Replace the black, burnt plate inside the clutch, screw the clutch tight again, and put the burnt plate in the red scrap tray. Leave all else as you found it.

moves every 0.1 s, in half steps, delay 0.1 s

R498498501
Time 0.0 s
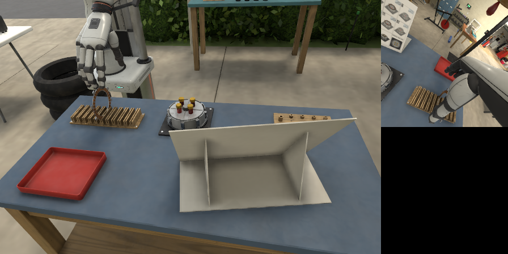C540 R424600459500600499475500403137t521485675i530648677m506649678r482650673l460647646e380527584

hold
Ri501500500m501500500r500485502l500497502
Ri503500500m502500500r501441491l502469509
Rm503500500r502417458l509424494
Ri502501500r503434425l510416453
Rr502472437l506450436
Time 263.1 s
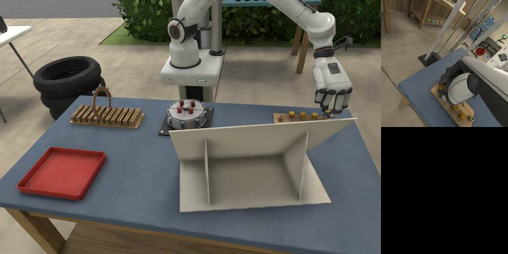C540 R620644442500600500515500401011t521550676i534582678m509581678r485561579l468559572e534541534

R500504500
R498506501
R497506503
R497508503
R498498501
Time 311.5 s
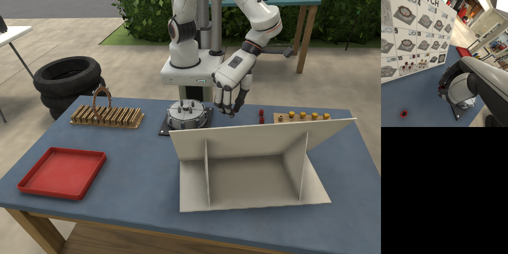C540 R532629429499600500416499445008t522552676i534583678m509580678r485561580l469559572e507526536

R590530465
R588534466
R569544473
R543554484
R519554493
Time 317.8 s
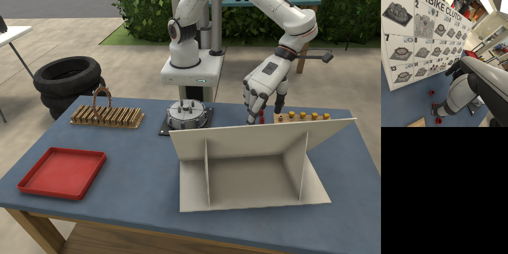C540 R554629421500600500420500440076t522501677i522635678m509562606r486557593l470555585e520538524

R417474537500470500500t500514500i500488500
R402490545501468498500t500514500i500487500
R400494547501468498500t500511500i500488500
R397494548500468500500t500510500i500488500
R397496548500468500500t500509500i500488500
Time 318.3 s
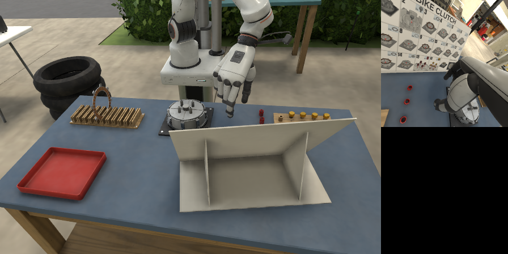C540 R531624431500600500442500419046t522521677i522614678m509562606r486557593l470555585e502522543

R399496549500470500500t500509500i500488500
R400496547500470500500t500509500i500488500
R401496545500468500500t500509500i499490500
R401496545500468500500t500503500i499495500
R407496543500474500500t500503500i500497500
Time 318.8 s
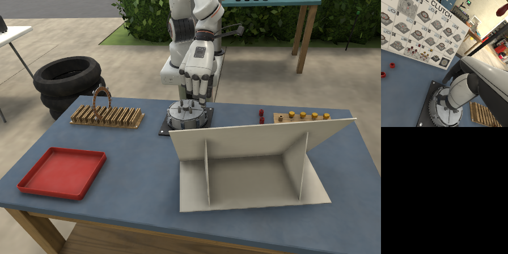C540 R504623444501600500470500405023t521535677i522596678m509562605r486557593l470555585e487516566

R420498536499484502500t500499500
R439506527501492502500t500503499i500495499m500500499l501500499
R463518518t500502500i499499500m500500501l501500500
R483518507t500503500i500497500m500501500
Rt501506499i501493498m500500497r500500497l500501498
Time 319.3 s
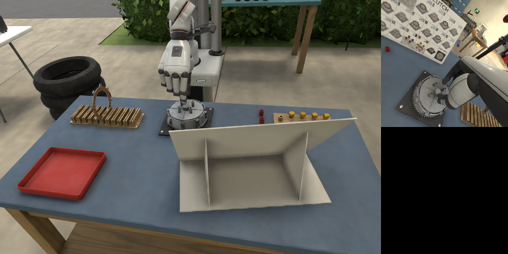C540 R488625452500600500480500402019t522537676i522594678m509562605r486557593l470555585e485515578

R498500501t500501500i500499500m500500501r500500501l500501500
R499498502500500500500i499504500m500500501r500500501l500500501
Ri499505501m500500502
hold
R498506499
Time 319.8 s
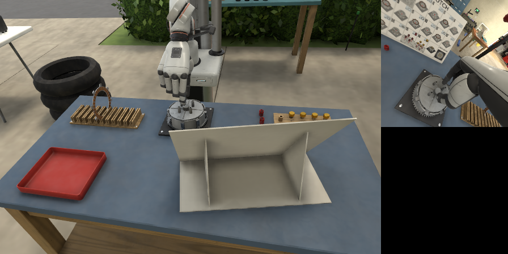C540 R488626452500600500480500402018t522539676i522594678m509562606r486557594l470556585e485515578

R500518500
R499526502
R499526502
R498526501
R499526502
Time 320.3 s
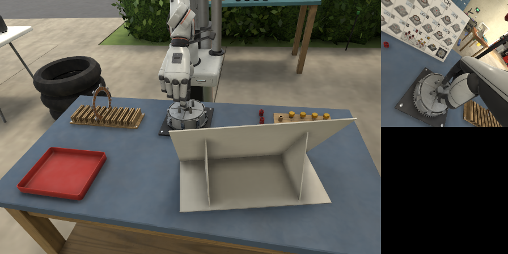C540 R488631452500600500480500402018t522539676i522594678m509562606r486557594l470556585e485515575

R499518502
R500506500
hold
Rt500501500i500499500
Rt500505500i500495500
hold
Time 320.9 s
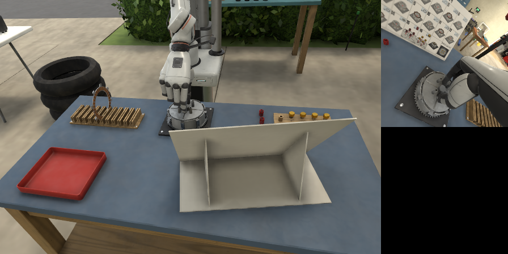C540 R488635451500600500480500402018t522539676i522593678m509562606r486557594l470556585e485515572

Rt499504500i500495500
Rt499504500i500495500
Ri501495500
Rt500503499i500495499
Rt501510497i501489496m500500496r500500497l501500497
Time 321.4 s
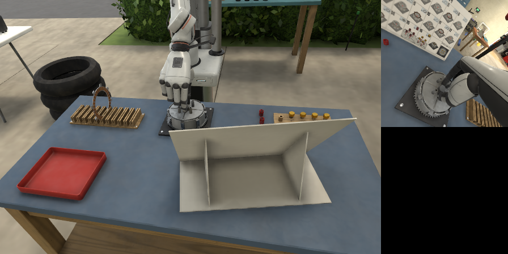C540 R488635451500600500480500402009t521544677i522587679m509562606r486557594l470556585e485515572

Rt502518494i503482493m500499495r500500496l501501496
Rt502519494i503481493m500500495r500500496
Rt502519495i503481494m500500495r500500496l501501496
Rm500500495r500500496
Rm500500496r500501496l501501497
Rt502519494m500500496r500501496l500501497
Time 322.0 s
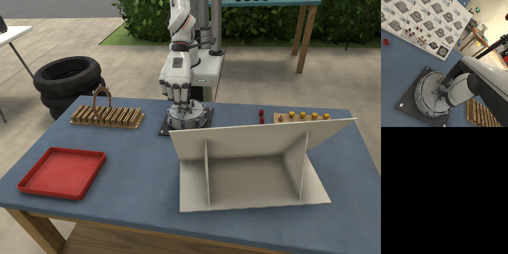C540 R488635451500600500480500402007t522546676i522586678m509562598r486557587l470557579e485515572

Rm500500496r500501496l500501497
Rm500500496r500501496l500501497
Rm500501496l500501497
Rr499502498
Rm500502498r499502498
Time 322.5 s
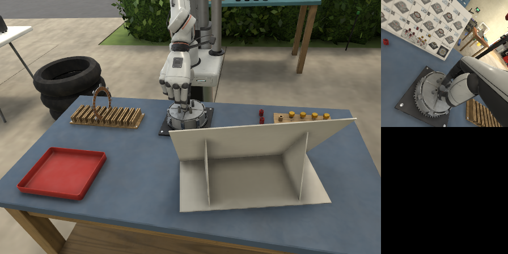C540 R488635452500600500480500402008t522546676i522586678m509563591r486559581l469559574e485515572

R498500499
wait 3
R500498500
R500494500
R500492500
R500488500
R499488502
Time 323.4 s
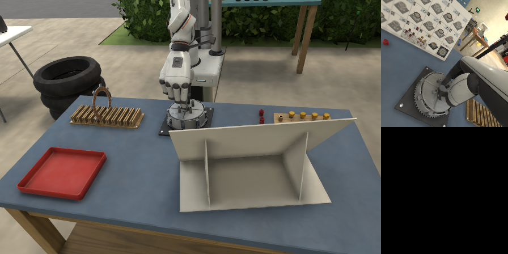C540 R488634451500600500480500402009t522546676i522586678m510564589r486560580l469559573e485515572

R499488502
R499488502
R498490499
R498492499
R499494502
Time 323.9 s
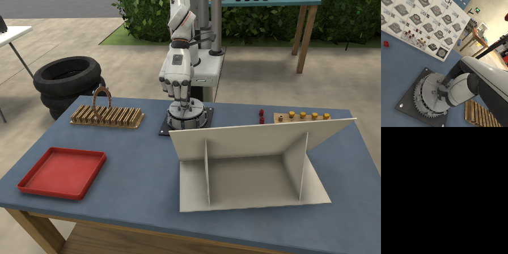C540 R488632451500600500480500402009t522546676i522586678m510564589r486560580l469559573e485515574

R499494502
hold
R499494502
R499494502
hold
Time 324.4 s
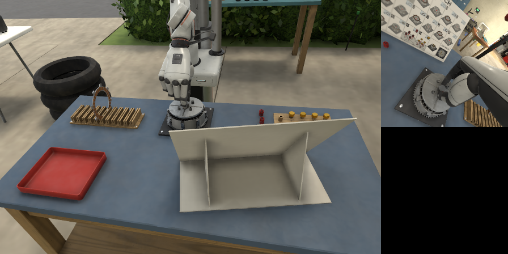C540 R488631451500600500480500402009t522546676i522586678m510564589r486560580l469559573e485515574

R498494499
R498492501
R499488502
R499488502
R500486500
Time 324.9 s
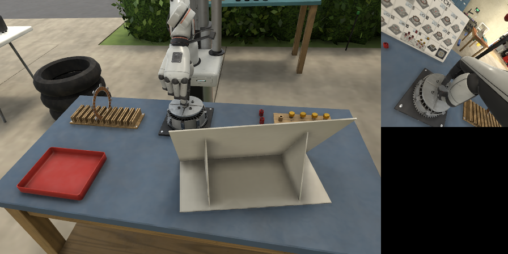C540 R488630451500600500480500402009t522546676i522586678m510564589r486560580l469559573e485515575

R500486500
R499486502
R498488501
R498488499
R500490500
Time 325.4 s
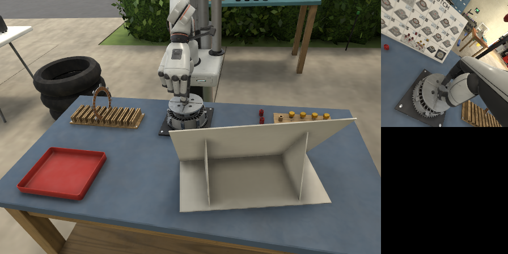C540 R488627451500600500480500402009t522546676i522586678m510564589r486560580l469559573e485515577

hold
hold
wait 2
R506486500
R520474498
R544476494
